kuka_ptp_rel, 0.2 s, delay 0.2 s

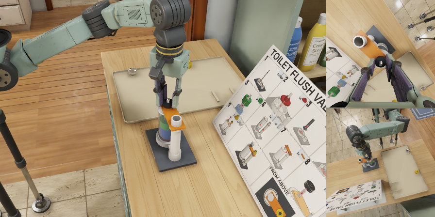R joints -4 110 72 71 76 112 59, 694 -315 1029, 0 0 -100, -75 66 0, 27. Torso joints 578. Base. Camera 513 -931 1565, 19 72 -66, 97 -25 1

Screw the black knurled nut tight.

PTP_REL {A1 0.07, A2 -0.37, A3 -0.63, A4 0.23, A5 0.66, A6 0.33, A7 22.06}
GRIP(21.4)
